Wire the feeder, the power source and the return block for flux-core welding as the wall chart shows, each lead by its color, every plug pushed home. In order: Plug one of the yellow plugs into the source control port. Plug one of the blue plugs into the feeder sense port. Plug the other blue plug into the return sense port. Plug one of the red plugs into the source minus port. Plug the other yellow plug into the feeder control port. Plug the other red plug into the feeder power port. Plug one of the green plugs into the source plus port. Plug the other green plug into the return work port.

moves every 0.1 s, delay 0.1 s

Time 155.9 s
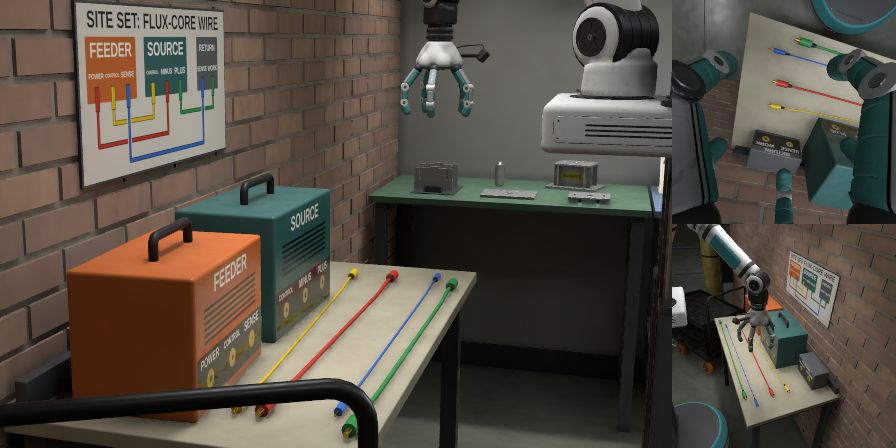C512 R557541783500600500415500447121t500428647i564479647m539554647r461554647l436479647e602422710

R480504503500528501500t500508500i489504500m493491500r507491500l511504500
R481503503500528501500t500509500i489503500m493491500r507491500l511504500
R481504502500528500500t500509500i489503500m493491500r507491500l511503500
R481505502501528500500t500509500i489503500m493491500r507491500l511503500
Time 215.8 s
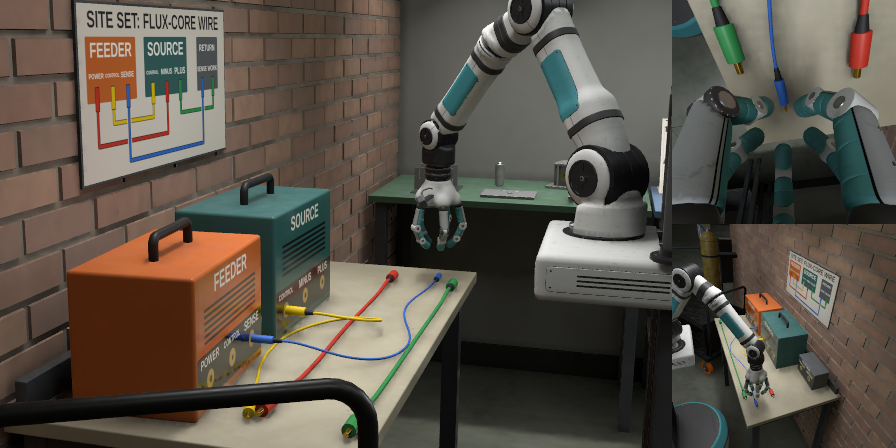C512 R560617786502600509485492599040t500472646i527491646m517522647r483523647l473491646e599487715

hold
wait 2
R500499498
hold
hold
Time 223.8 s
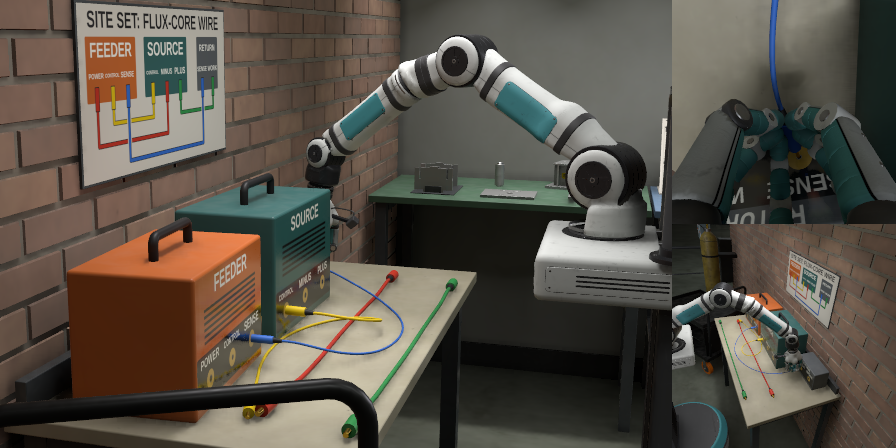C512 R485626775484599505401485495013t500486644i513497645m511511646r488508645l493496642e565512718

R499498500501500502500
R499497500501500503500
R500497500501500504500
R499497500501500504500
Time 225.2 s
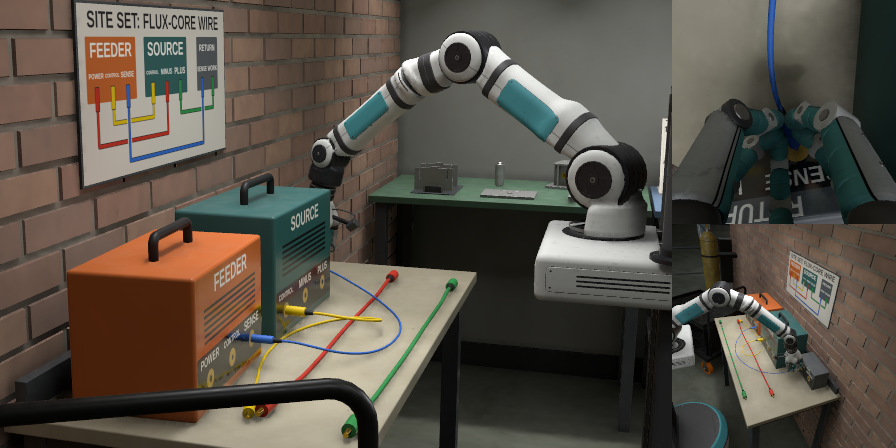C512 R484626775477597507403478494012t500486644i513496645m511510645r489507644l493496642e567510718

hold
hold
R499499500m492495495r507495496
R500499500t500501499i497501497m495499497r504500498l497501501
R501498499t500493501i506498500m501507500r498508501l488498504
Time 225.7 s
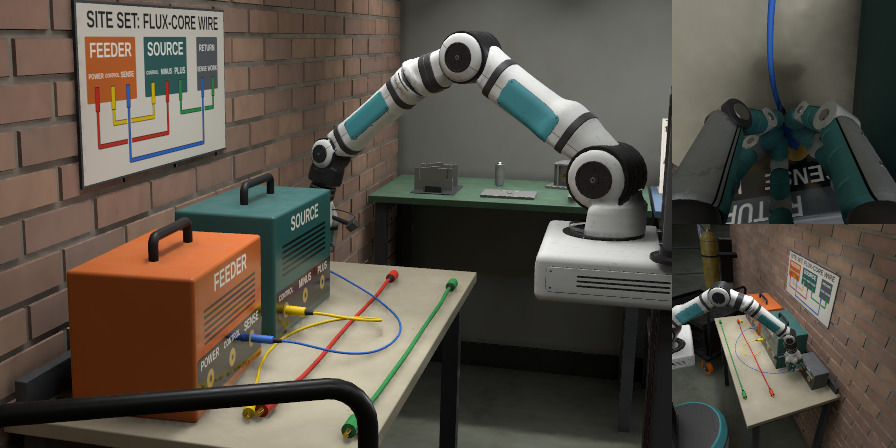C512 R484626775477597507403477494012t500486645i513496645m511509645r489507644l493496642e566510718

R502497499t500488502i512496502m505512501r494513502l482496505
R505497499499501499500t500489502i512496503m506512502r495512502l484496504
R507495500499501497500r496512502
R508494500498502494500m502503501r497510502
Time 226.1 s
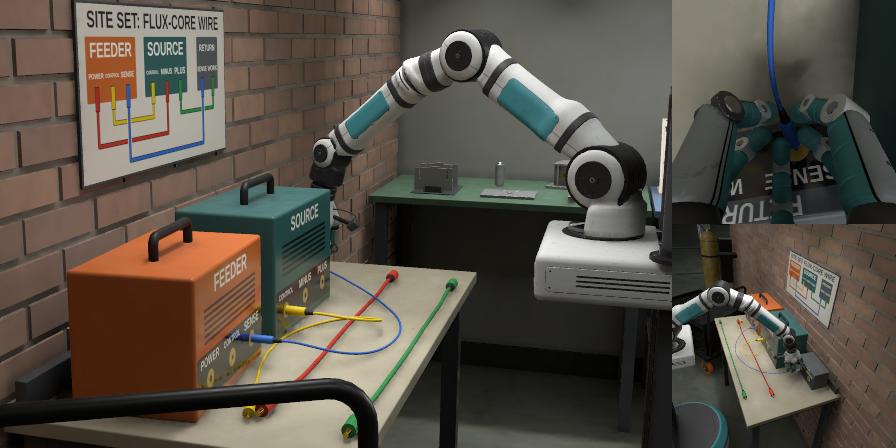C512 R485625775477597507403477494030t500475646i522493646m514519646r486515645l478493646e567509718

R508496500497502492500r498508501
R508498499497502492500r499503501
R507499499497502492500r500498500
Rr501497500
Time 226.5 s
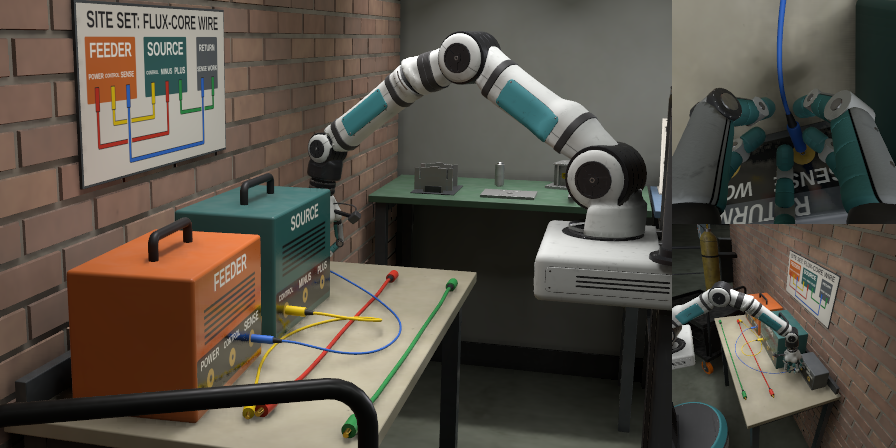C512 R488624775487599504401487498040t500473647i526492647m516522647r483525647l475492647e566511718

hold
hold
R506505498501500504500
R510510497502500507500r500499500
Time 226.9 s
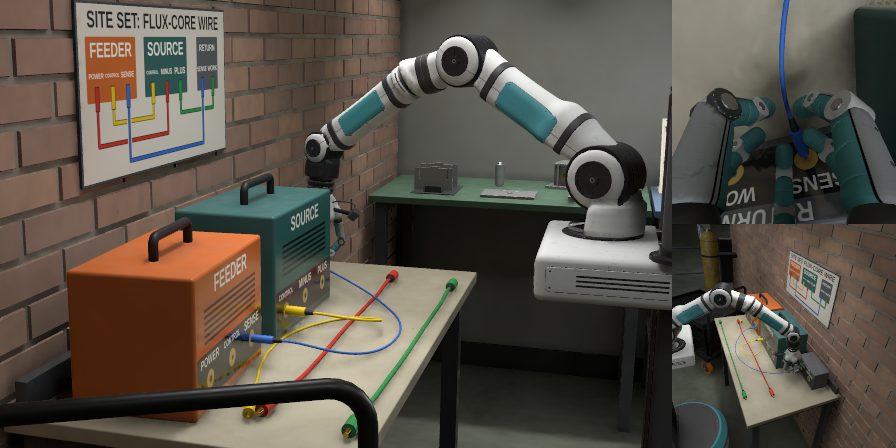C512 R489624775491600503400491499038t500473647i526492647m516522647r484523647l475491647e565512719

R510511497502501505500
R505510498t500502500i498501500m499499500r501498500l502501500
R501506499500500501500t500505500i494502500m497496500r503495500l505502500
R499501499t500505500r504495500
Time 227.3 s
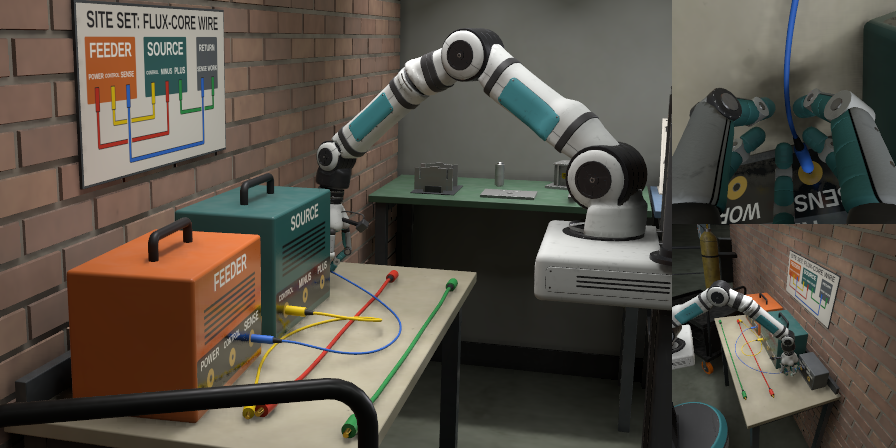C512 R492629774485599505401485499037t500474647i526492647m516522647r484522647l475492647e568510718

R498498499t500505500i494502500m497496500r504495500l505502500
R498498499t500505500i494502500m497496500r504495500l505502500
R498499500t500505500i494502500m497496500r504495500l505502500
R498499500t500505500i494502500m497496500r504495500l505502500
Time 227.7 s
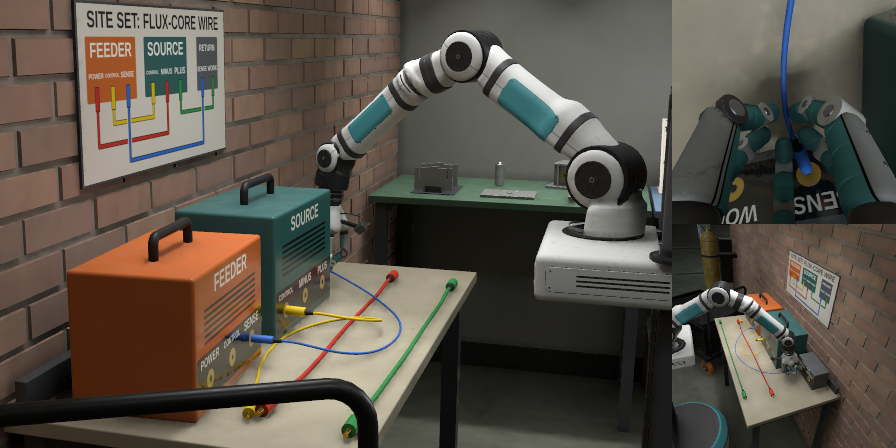C512 R491629774484599505401484499025t500480647i519494647m513517647r488516647l480494647e567510718

R498499499t500505500i493502499r504495499l506502500
R498499499t500505500i494502499m499500500r504495499l506501500
R497499500t500505500l506501500
R497499500t500512493i482506489m489486490r512487490l516505490
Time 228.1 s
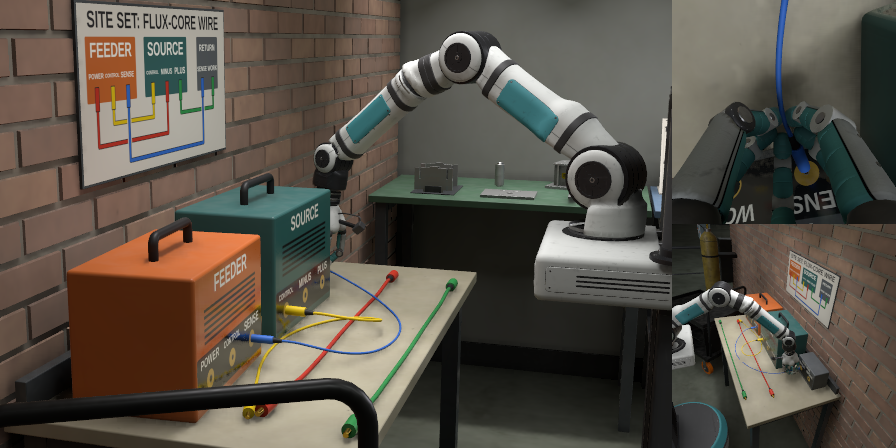C512 R490629773484599505401484499014t500486647i513495648m511514647r491510647l487496647e567511718

R498498500500500498500t500521486i469510477m480474479r519476478l528510478
R498497500499500496500t500522484i467511474m479472476r520475475l530511475
R498496500499500496500t500518488i472508479m482479481r517479480l526510479
R498497500499500496500i474508480m484481482r516480481l524510480
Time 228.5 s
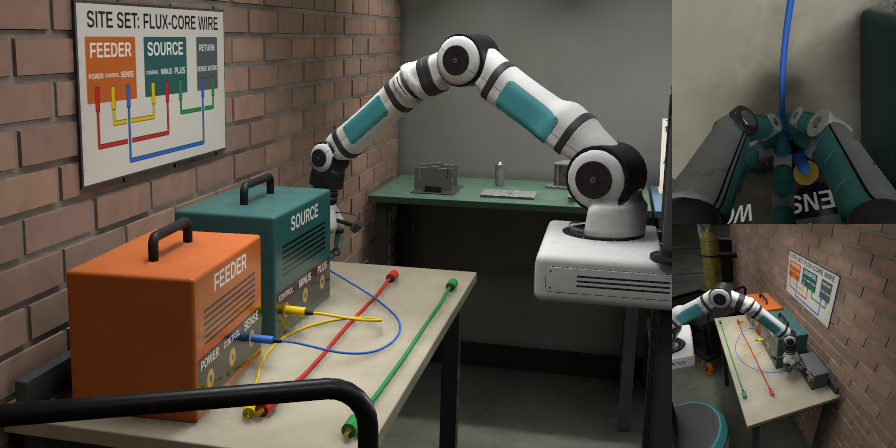C512 R489629774487599504401487500002t500491645i508498645m508507644r495505645l491496645e565512719

R497498501499499498500t500516489i475508481m484481483r515481482l524509481
R496499501t500516490i475508482m484482484r515482483l523509482
R495498501i476508482m485482484r514483484l522509483
R493498501501500502500t500515490
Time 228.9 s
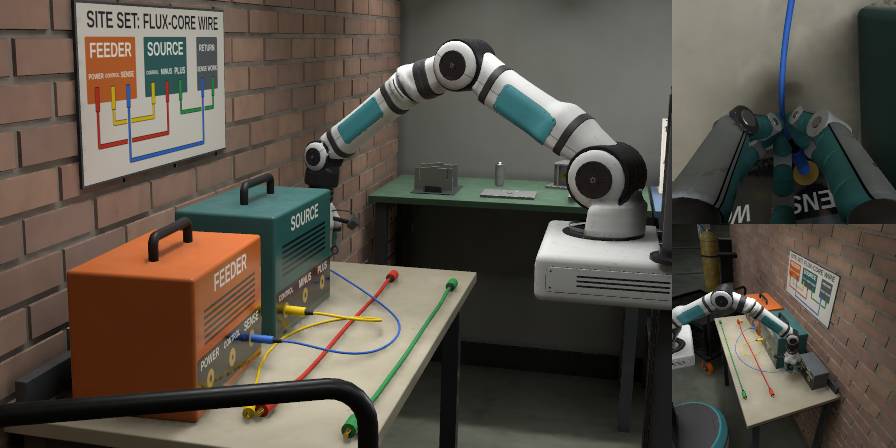C512 R488629774491600503400491500002t500491645i509497646m508508645r495505644l491495645e564514719

R492498502t500515490i477508483m485483485r513484485l521509484
R491498503501499503500t500515491i478508484m486484486r513485486l520509485
R490498503t500515491m486485487r512486487
R491498502501500502500i479508485l519509486
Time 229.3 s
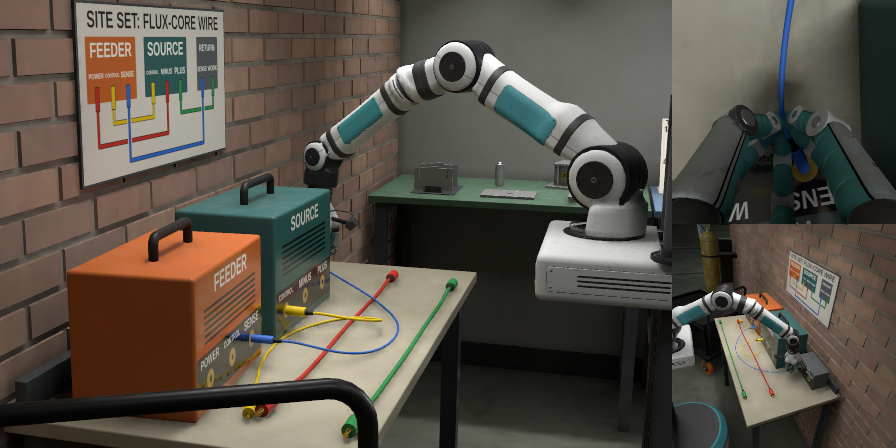C512 R487629774488599503401488500002t500490646i509496646m508507645r495504644l491495646e564515719

R492497501501500502500t500515491m486486487r511487488
Rt500514491i480508486m486487488r509490490l519509486
Ri481508487m487488489r508491492l519509487
Rt500514492m487489489r508492492l518509487
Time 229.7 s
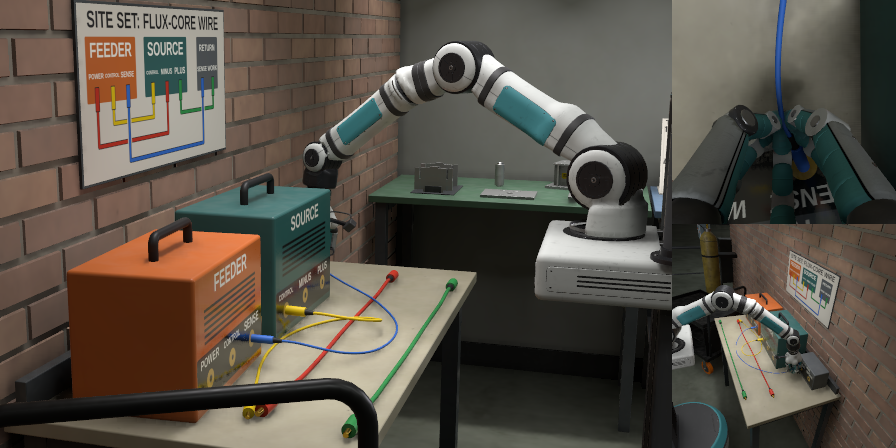C512 R486629775487599504401487500000t500489646i508495646m509506645r498500642l490494647e564515720

Rt500513492i482508487m488489489
R497496500t500504496i492505493m494497495r501501498l508506493
R500496499t500487499i512498499m505512500r490518503l489500498
R501496498t500476501i525494501m512522502r482528505l477495500
R502496498t500479501i528493501m513523502r482530505l477495501
R503496498t500485501m510518501r484528503
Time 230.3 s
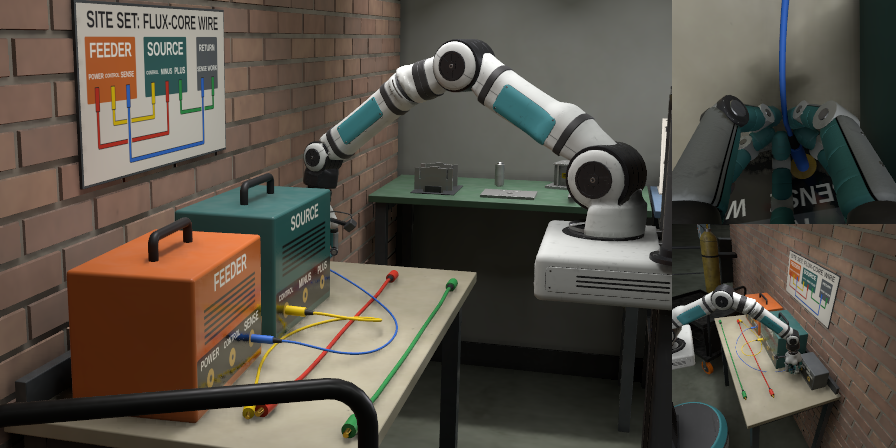C512 R486629775487599504401487499023t500477646i518494645m514515645r489510643l481493645e564514719

R502493500i509497500m504508500r488523501
R504483500500501500500i502499500m501502500r490520501
R507474499500504500500r492517500
R513468497499513499500r495513500
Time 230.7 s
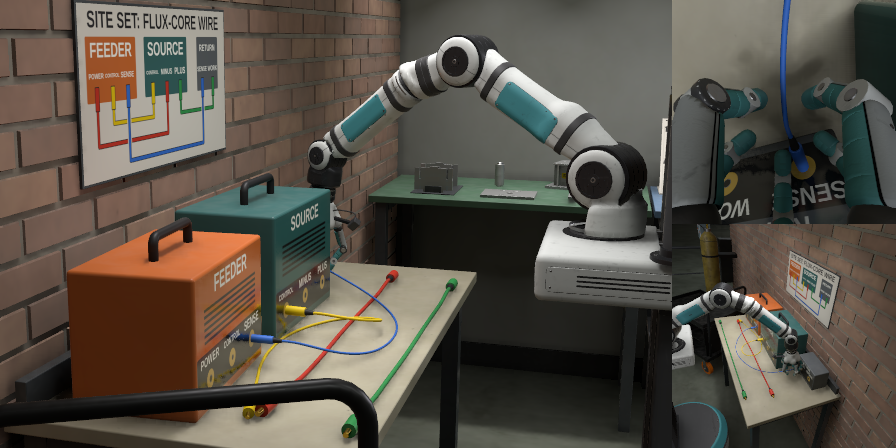C512 R488627773486599504401486500061t500463647i536488646m522531646r476531646l465489647e566511718

R520468495498523498500r498505500
R524473497497528498500m500499500r504492501
R525480501497529498500r506489501
R525488504498528498500r505490500
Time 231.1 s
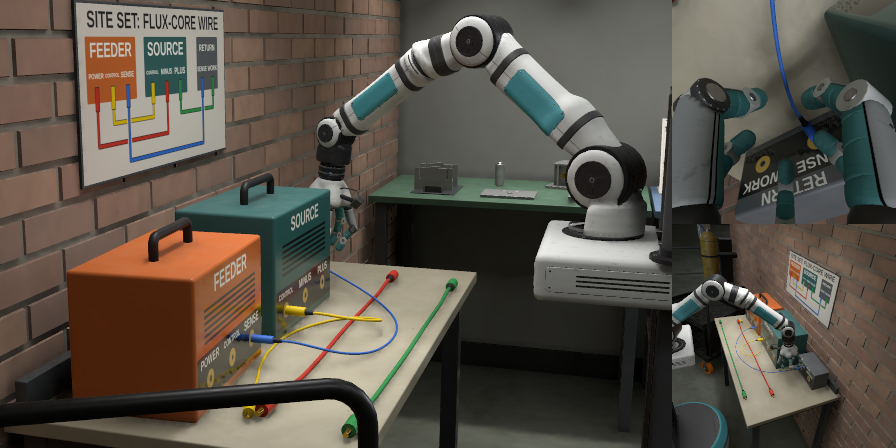C512 R495614772489599505405488530068t500462647i536488646m522531646r472541646l464489647e572502714

R525494505499528498500r503494500
R525497506499529498500
R525497507499529499500
R526498507499528499500
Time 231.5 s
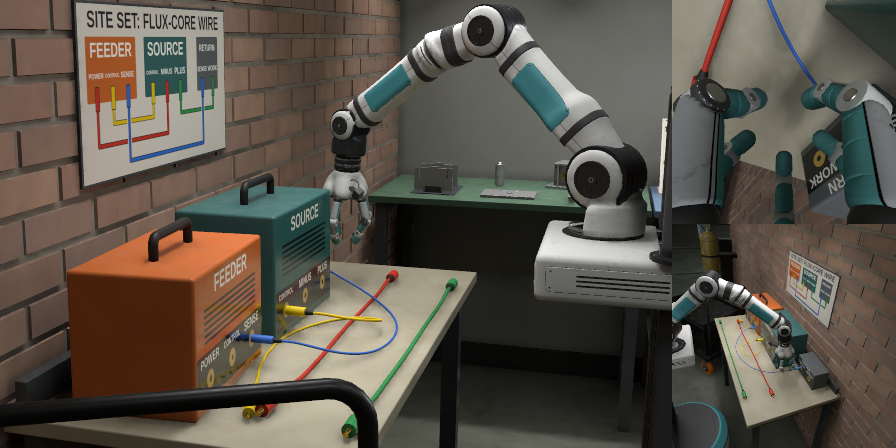C512 R505611774493600506423491563060t500462647i536488646m522530646r477531647l464489647e577497713

R526499507500528499500
R527500506500529499500
R529501507500529499500
R533504509501528499500
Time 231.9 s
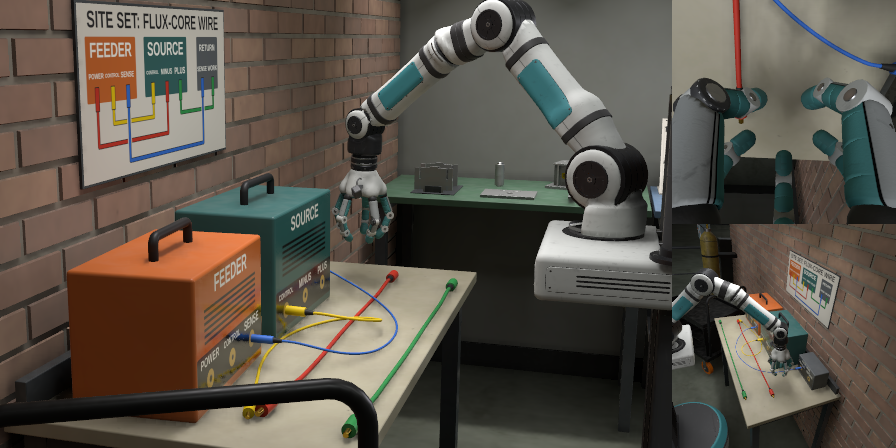C512 R517611778498600507461492592059t500462647i536488646m522530646r478531647l464489647e582495714

R534507508501525499500
R527511506501516499500
R517513504
R508509502500501500500
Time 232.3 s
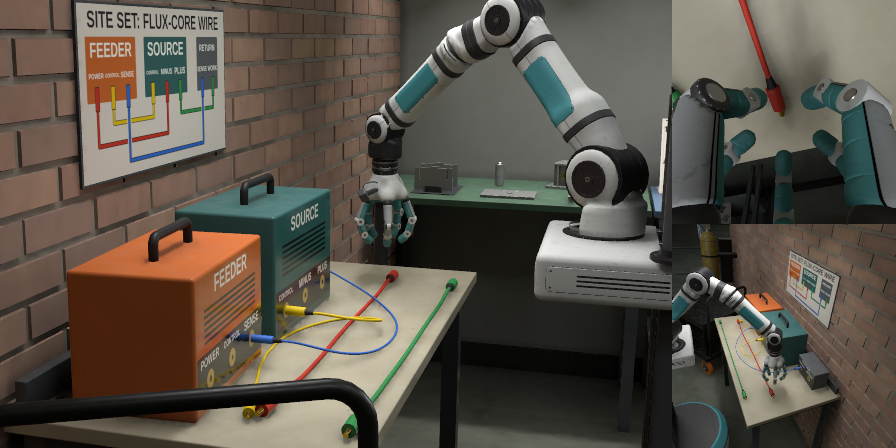C512 R530614781502600508495492600059t500462647i536488646m522530646r478531647l464489647e586493715

hold
hold
hold
R503508496
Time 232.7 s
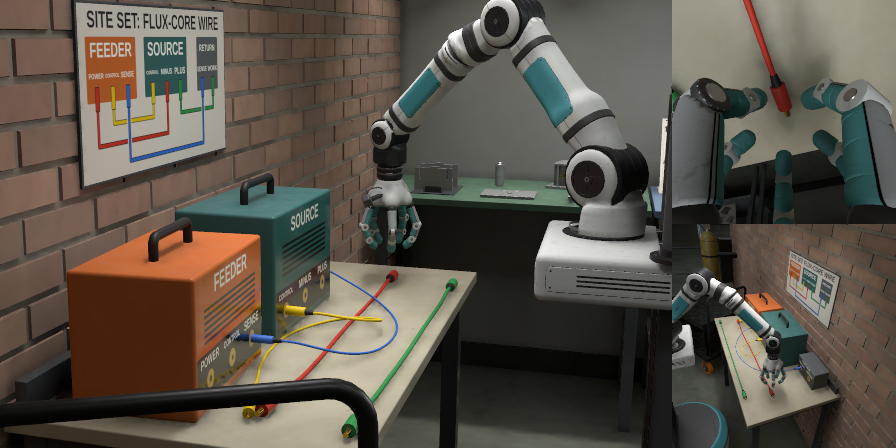C512 R532616782502600508496492600059t500462647i536488646m522530646r478531647l464489647e586494716

R505517493
R507527491500501499500
R507532492
R505529495
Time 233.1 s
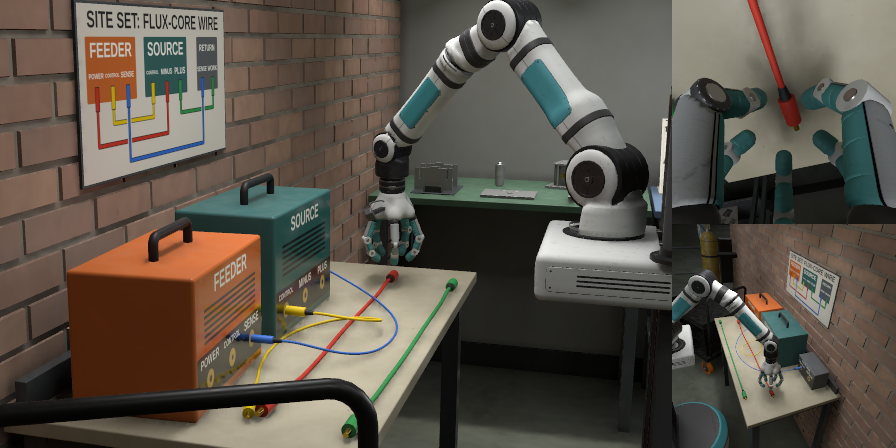C512 R534626779503600508497492600059t500462647i536488646m522530646r478531647l464489647e584495717

R502522498
R501517499
R501513499
R501506499
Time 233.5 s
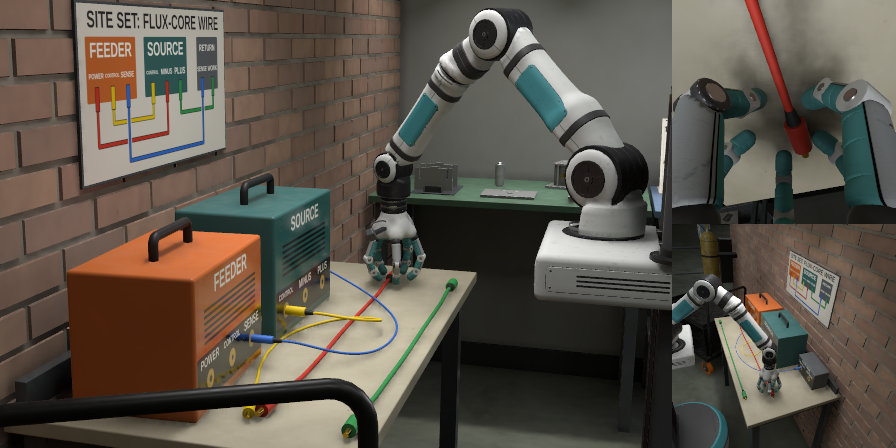C512 R535635778503600508497492600059t500462647i536488646m522530646r478531647l464489647e581499720

hold
Rt500502500m499499500r501499500l502500500
Rt500505500i496501500m497497500r503496500l505502500
R500500500t500508500i493502500m495494500r505493500l508503500
Rt500510500i490503500m494492500r506491500l510503500
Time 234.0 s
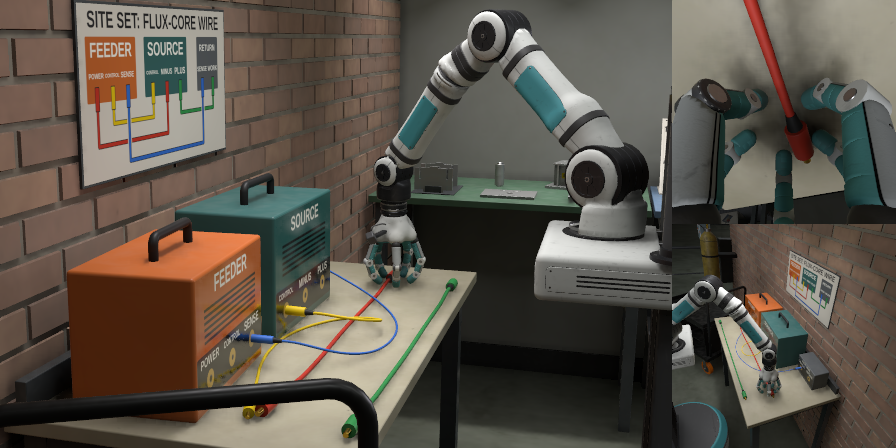C512 R535636778503600508497492600058t500463647i536488646m522530646r478530647l465489647e581500721

Rt500511500i489503500m493491500r507491500l511503500
Rt500511500i489504500m501501500r508490500l512504500
Rt500511500i489504500r509490499l512504499
Rt500508500i489504500r510490499l506502499
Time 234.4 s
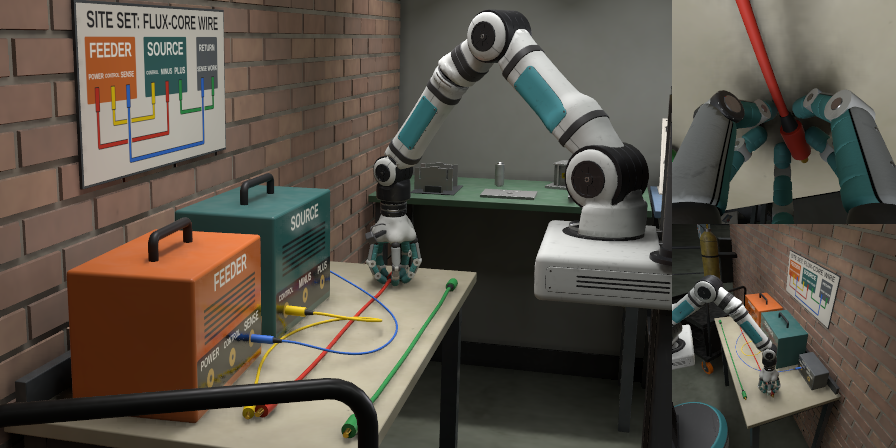C512 R535636779503600508497492600036t500478647i524492647m518523647r483520648l478493647e581500721

Rt500505500i501500500r506494499l506502500
Rt500502499i496500498m497498499r504497498l502501499
Rt500513492i480505489m487484492r514485488l517505490
Rt500523485i465510477m478472481r522474475l529509477
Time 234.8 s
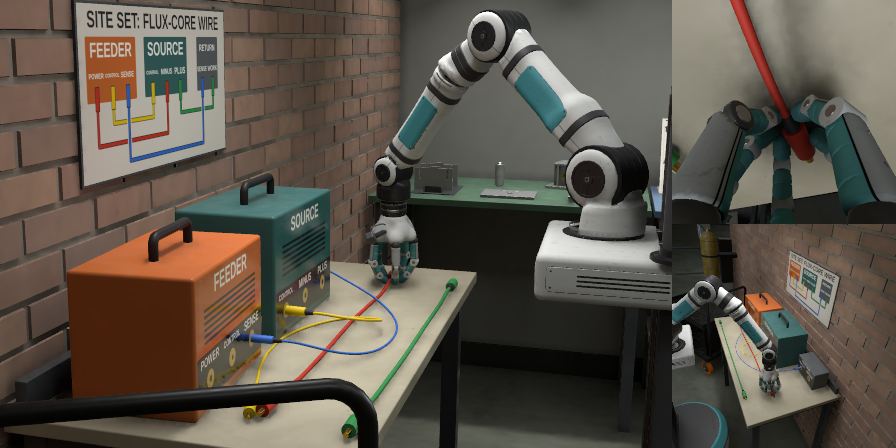C512 R535636778503600508497492600029t500484647i522494648m520526647r488513648l486495647e581500721

Rt500529478i459512466m474466472r527469465l533511469
Rt500526481i461509468m477472475r527474468l526510476
Rt500524482m477476478l525509477
hold
